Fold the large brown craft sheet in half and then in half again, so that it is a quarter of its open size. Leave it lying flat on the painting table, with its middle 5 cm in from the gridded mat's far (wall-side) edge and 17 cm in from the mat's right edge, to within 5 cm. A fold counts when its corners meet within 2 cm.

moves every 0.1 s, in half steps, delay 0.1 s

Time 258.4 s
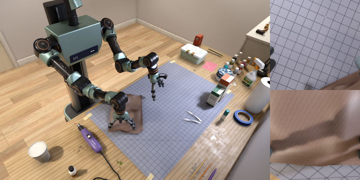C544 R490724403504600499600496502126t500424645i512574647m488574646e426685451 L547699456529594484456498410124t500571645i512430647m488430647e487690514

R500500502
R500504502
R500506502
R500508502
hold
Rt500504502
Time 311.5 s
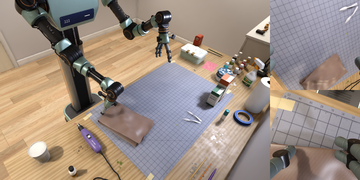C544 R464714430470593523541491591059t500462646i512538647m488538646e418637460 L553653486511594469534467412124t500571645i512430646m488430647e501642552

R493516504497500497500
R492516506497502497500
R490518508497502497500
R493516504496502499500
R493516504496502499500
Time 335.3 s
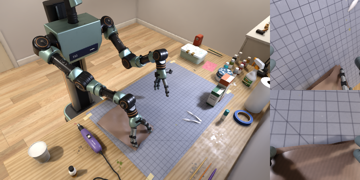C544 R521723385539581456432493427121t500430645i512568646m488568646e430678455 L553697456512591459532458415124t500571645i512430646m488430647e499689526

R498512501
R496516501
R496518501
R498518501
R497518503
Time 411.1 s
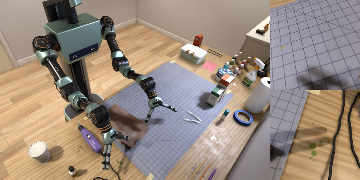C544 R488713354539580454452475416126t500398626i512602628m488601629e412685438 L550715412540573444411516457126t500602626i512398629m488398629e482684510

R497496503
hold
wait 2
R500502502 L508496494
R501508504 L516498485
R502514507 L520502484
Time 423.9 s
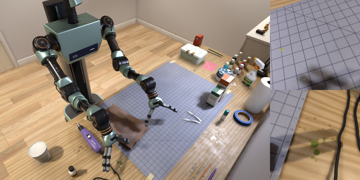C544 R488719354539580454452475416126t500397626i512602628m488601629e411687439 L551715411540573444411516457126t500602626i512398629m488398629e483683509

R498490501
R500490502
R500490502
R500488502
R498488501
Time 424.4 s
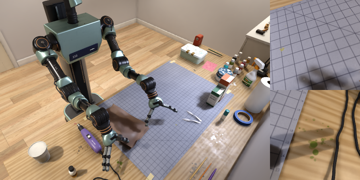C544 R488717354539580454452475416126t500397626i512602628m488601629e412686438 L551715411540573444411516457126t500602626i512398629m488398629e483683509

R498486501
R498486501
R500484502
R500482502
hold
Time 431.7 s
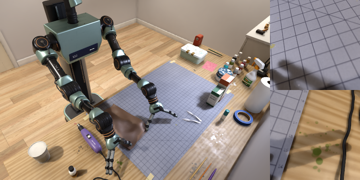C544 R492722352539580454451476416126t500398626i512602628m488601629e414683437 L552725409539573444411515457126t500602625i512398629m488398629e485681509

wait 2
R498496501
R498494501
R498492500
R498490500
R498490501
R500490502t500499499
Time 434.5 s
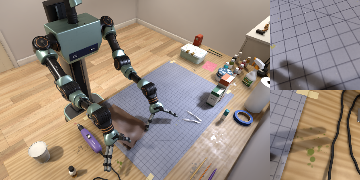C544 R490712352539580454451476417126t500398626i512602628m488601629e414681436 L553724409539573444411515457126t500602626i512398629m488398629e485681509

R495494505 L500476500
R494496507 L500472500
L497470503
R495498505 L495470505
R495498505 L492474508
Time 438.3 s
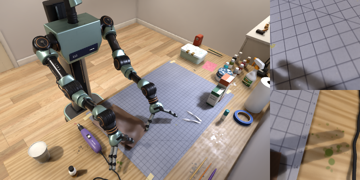C544 R495722357539580454451476416126t500398626i512602628m488601629e416684440 L553725410539573444411515457126t500603625i512398629m488398629e485681509

hold
Rt500498499 L499506504
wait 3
L499506504
R500500502t500501500
R500504502
Rt500501500 L499508504
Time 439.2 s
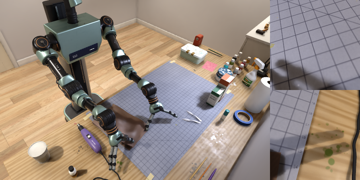C544 R495722357539580454451476416126t500397625i512602628m488601629e416684440 L552725410538573443411514457126t500602625i512398629m488398629e486681509

R498506501
R498506500
hold
hold
hold
R498506500
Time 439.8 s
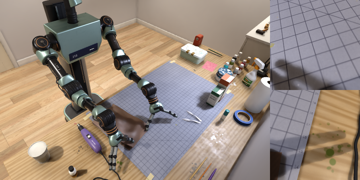C544 R495723357540580455451477416126t500398625i512602628m488601629e416684440 L552725410538573443411514457126t500602625i512398629m488398629e486681509

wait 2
R497506497
R495504497
R493504496
R493506496
R493506494
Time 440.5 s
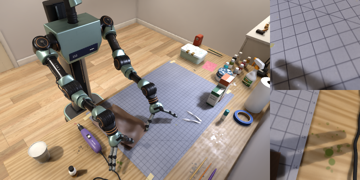C544 R495723357540580455451477416126t500398625i512602628m488601629e415684440 L552725410538573443411514457126t500602625i512398629m488398629e486681509

R493506494
R493506494
R493506494
R491506494
R491506494
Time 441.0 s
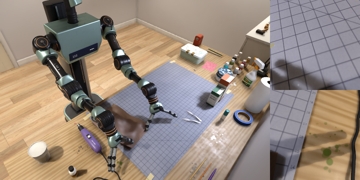C544 R494723356540580455450477416126t500398625i512602628m488601629e415683439 L552725410538573443411514457126t500602625i512398629m488398629e486681509

hold
R493506496
R493506496 Lt500499501
R493506496
hold
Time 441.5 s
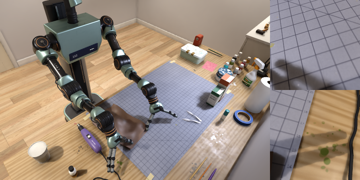C544 R493723355540580455450477416126t500398625i512602628m488601629e415683438 L552725410538573443411514457126t500602625i512398629m488398629e486681509

R495506497
Lt500499501
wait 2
Rt500500501
hold
R496502499
R496500501t500502501
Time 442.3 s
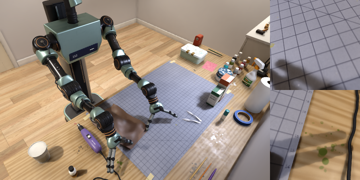C544 R493723354540580455450477416126t500396625i512602628m488601629e415683438 L552725410539573443411514457126t500602625i512398629m488398629e486681509

R498498501
R498494501
R498492500498498501500t500502501
R498492500
R498490500t500500501
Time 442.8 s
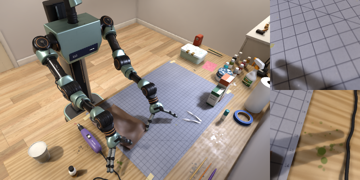C544 R493722354539580454451476416126t500399626i512602628m488601629e414684438 L552725410538573443411514457126t500602625i512398629m488398629e486681509

R498490500t500499500 Lt500498502
R498490500
R498490500
R498492501 L497506503
R498492501
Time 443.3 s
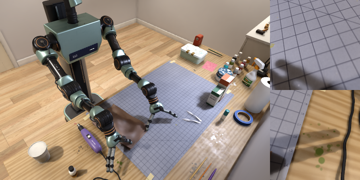C544 R492720354539580454451476416126t500398626i512602628m488601629e414683438 L552725410538573443411514457126t500603625i512398629m488398629e486681509

R498492501
R500490500 L497508503
R500490500
R498490501
R498488501
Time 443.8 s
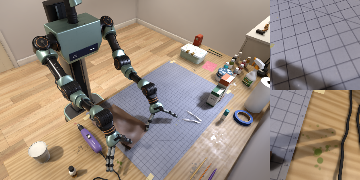C544 R492718354539580454451476416126t500398626i512602628m488601629e415683438 L552725410538573443411514457126t500602625i512398629m488398629e486681509

R498486500
R500484500
R500484502
R500484502 Lt500497501
R500486502
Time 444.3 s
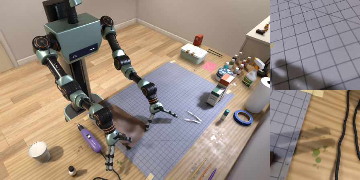C544 R492714354539580454451475416126t500398626i512602628m488601629e415682438 L552725410538573443411514457126t500602626i512398629m488398629e486681509

R500488502
R500490500 L501508504
Lt500499501
Lt500500501
hold
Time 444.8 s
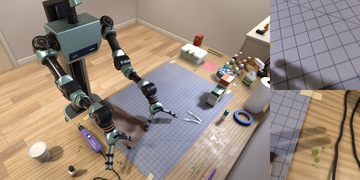C544 R492712354539580454451476416126t500398626i512602628m488601629e415681437 L552725409538573443410513458126t500601626i512398629m488398629e486681509

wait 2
L499504504
L499500504
L499498504
L499494504
L500490502
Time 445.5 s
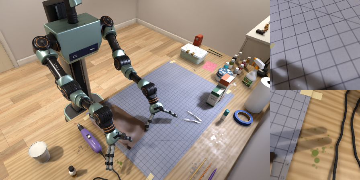C544 R492713354539580454451476416126t500398626i512602628m488601629e415682437 L552725410539573444411514457126t500602625i512398629m488398629e486681509

L500486502
L500480500
L500476502t500501499
L497472503
L495472505
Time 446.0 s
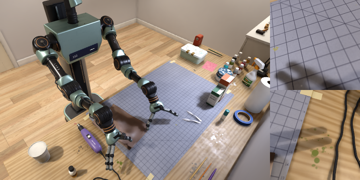C544 R492713354539580454451476416126t500398626i512602628m488601629e415682437 L553722409540573444411516457126t500601627i512398629m488398629e485681509

L492476508
L489478512
L486486513
L487488511
hold
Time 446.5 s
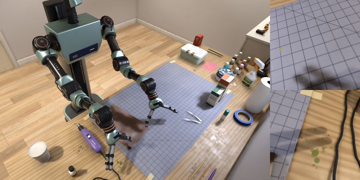C544 R492713354539580454451476416126t500398626i512602628m488601629e415682437 L551716411540573444411516457126t500602626i512398629m488398629e483684510

hold
hold
L495500511
L489502518500498500500
L488508522
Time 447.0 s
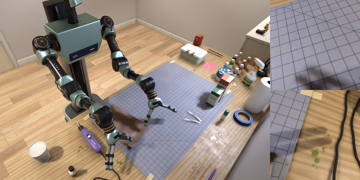C544 R492713354539580454451476416126t500398626i512602628m488601629e415682437 L550716412540573444411516457126t500602626i512398629m488398629e482685510

L491512520
L494516515
L498516508
L499516504
L497516503
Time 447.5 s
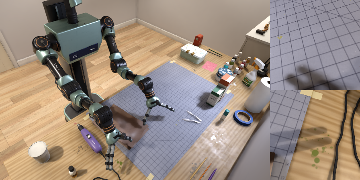C544 R492713354539580454451476416126t500398626i512602628m488601629e415682437 L548720416540573444411516456126t500602626i512398629m488398629e479690513

L499512504
L500512502
L500510502
L500506502
L500502502
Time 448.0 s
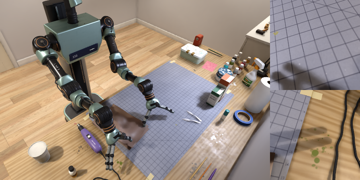C544 R492712354539580454451476416126t500398626i512602628m488601629e415682437 L548724416540573445411516457126t500602626i512398629m488398629e478691513

hold
hold
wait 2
L497500503
L497502503
L498504501
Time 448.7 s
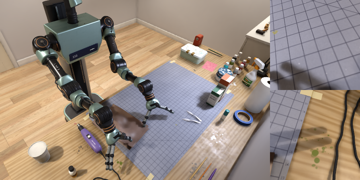C544 R492713354539580454451476416126t500398626i512602628m488601629e415682437 L548724416540573444411516456126t500602625i512398629m488398629e478691514

L500506502
L500506502
L500506502
L500506500
L500504498
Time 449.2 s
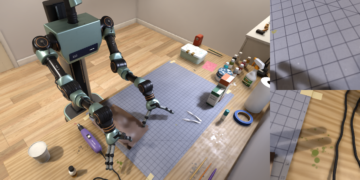C544 R492712354539580454451476416126t500398626i512602628m488601629e415682437 L548725416539573444411515456126t500602625i512398629m488398629e479691514

L500504498
L503504497
L503504497
L503504497
hold
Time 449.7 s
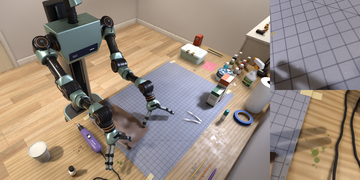C544 R492712354539580454451476416126t500398626i512602628m488601629e415682437 L548725415539573444411514457126t500602625i512398629m488398629e480690513

L502506499
L503506497
L503504497
L503504497
L503504497
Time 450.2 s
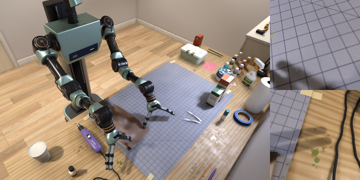C544 R492712354539580454451476416126t500398626i512602628m488601629e415681437 L549725414539573444411514457126t500602625i512398629m488398629e481688512

hold
hold
Lt500499501
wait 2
L500502502
L498500501
L500496502
L500492502
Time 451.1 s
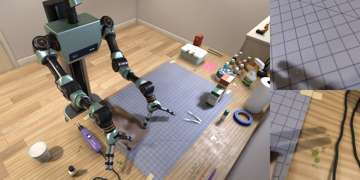C544 R492712354539580454451476416126t500398626i512602628m488601629e415682437 L549725413539573444411515457126t500602625i512398629m488398629e481687512

L500488502
L498484501
L498482501
L498478500
L501474496t500500499
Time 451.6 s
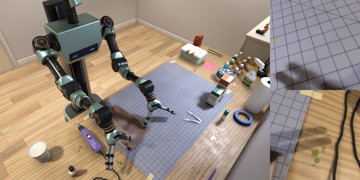C544 R492713354539580454451476416126t500398626i512602628m488601629e415682437 L549722413540573445411516457126t500602626i512398629m488398629e481687511

L503474495
L504476491
L506478491
L506482491
L505488495t500502499
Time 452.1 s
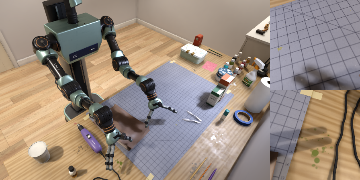C544 R492713354539580454451476416126t500398626i512602628m488601629e415682437 L551716410540573445411516457126t500600626i512398629m488398629e483683509

hold
L500496502
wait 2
R515494522 L504496516
R531494541 L512496528500502500500
R545498552 L518500537
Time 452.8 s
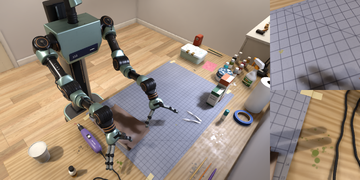C544 R493712355539580454451476416126t500398626i512602628m488601629e416682438 L552715410540573445411516456126t500602625i512398629m488398629e484682509

R545504550 L520506538
R540512545 L517514533
R529518534 L513516522
R517522523 L507518514
R507524512 L504520509
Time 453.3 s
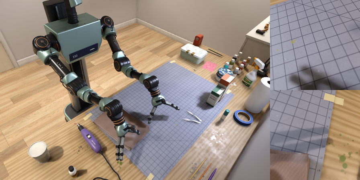C544 R504715366539580454451475416126t500398626i512602628m488601629e422682445 L556718418540573444411516457126t500602625i512398629m488398629e485687514

R502520507 L499520504
R499518504 L498516501
R498514501 L498512501
R498512501 L498508501
R498508501 L498504501
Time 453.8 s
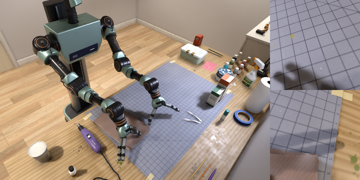C544 R505720368539580454451475416126t500398626i512602628m488601629e422683446 L557723419540573444411516457126t500602625i512398629m488398629e485689515

R498506501 L498502500
hold
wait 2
Rt500500499
R500500502
hold
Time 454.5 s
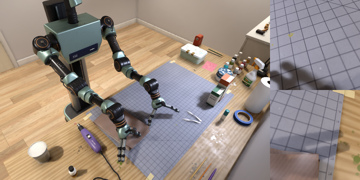C544 R505722368539580454451476416126t500398625i512602628m488601629e422683446 L557724419540573444411516457126t500602625i512398629m488398629e485688515

R497502503
R498504501
R498504501
R498504501
hold
R498504501
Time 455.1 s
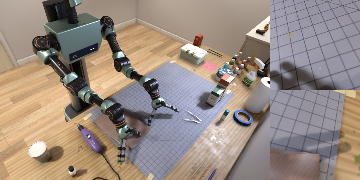C544 R505723368540580455451477416126t500399626i512602628m488601629e422683446 L557724419540573444411516457126t500602625i512398629m488398629e485688515

Rt500498499
hold
R498504501
L498494501
L494492499
L493494494
L494498492
L494500492
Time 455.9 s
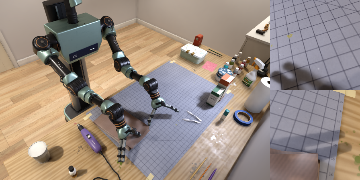C544 R505723368540580455451477416126t500397625i512602628m488601629e422683446 L556723418540573444411516457126t500602625i512398629m488398629e485688514

Rt500501500 L491500494
L492498492
L492500492
L492500492
L492498492
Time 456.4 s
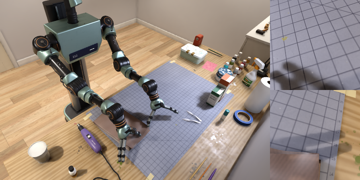C544 R506723368540580455451477416126t500398625i512602628m488601629e422683446 L554724416540573444411516457126t500602625i512398629m488398629e484687513

L494496492
L493498494
hold
hold
hold
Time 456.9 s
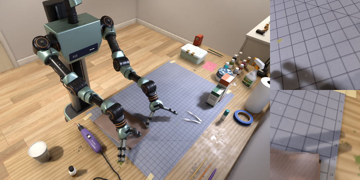C544 R506723368540580455451477416126t500398626i512602628m488601629e422683446 L553724414540573444411516457126t500602625i512398629m488398629e484686512

R496488501 L498490501
R494474501t500499499 L496482501
R491460496t500499499 L497478497
R483456487t500499499 L500480492
R468462463 L502486482
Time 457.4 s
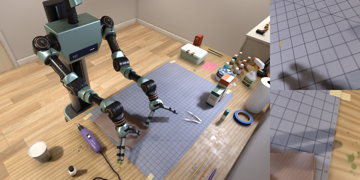C544 R504717367539580454451476416126t500399626i512602628m488601629e422683446 L553721413540573444411516457126t500602625i512398629m488398629e484685511

R452476443 L502494476
R446490435 L500500475
R452500445t500499499 L498504483
R471500468 L499502494
hold
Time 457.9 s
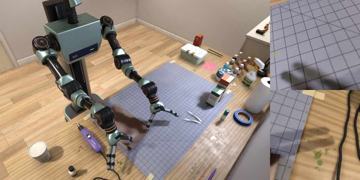C544 R493714353539580454451476416126t500399626i512602628m488601629e416681438 L553721407540573444411516457126t500602625i512398629m488398629e487677507

R497498503
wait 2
R500498502
hold
L497496505
hold
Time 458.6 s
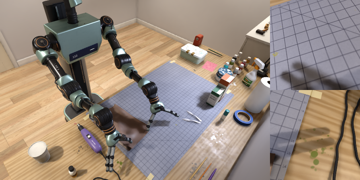C544 R492714352539580454451476416126t500399626i512602628m488601629e415681437 L553721407540573444411516457126t500602625i512398629m488398629e487676507

hold
hold
L498506501
L498512501
L497512503
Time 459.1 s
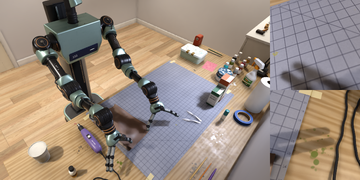C544 R493714353539580454451476416126t500399626i512602628m488601629e415681437 L553721407540573444411516457126t500602625i512398629m488398629e487677507

L500508502500498500500
L499506504
hold
hold
hold
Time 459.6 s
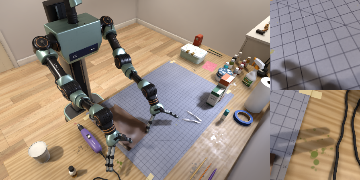C544 R493714353539580454451476416126t500399626i512602628m488601629e415681437 L553724407540573445411516457126t500602625i512398629m488398629e487676507

hold
L497498503
L497502503
L497504503
L500504502
L499506504
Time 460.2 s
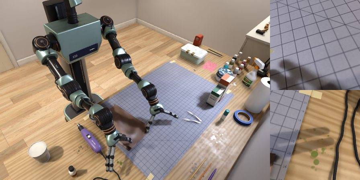C544 R493714353539580454451476416126t500399626i512602628m488601629e415681437 L553725407540573445411516457126t500602625i512398629m488398629e487676507

L499508504
hold
L497508505
Lt500499501
hold
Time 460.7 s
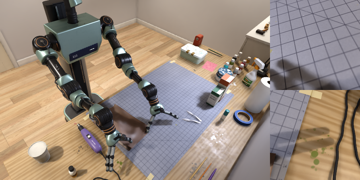C544 R493714353539580454451476416126t500399626i512602628m488601629e415681437 L553725407539573444411514457126t500602625i512398629m488398629e488675507

hold
R499508498
R497518495 L497508503
R497522495
R497522497
R498516500
